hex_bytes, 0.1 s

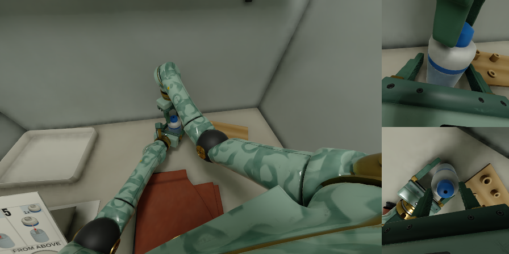R -81 476 454, 0 100 1, 69 0 73, 54. L -78 558 459, 32 30 90, 94 0 -33, 86. Base. Camera 600, 0 77 64, 100 0 0

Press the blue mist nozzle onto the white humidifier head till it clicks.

7FF7F97EE80080080082C80680B7E9800800800386800800800
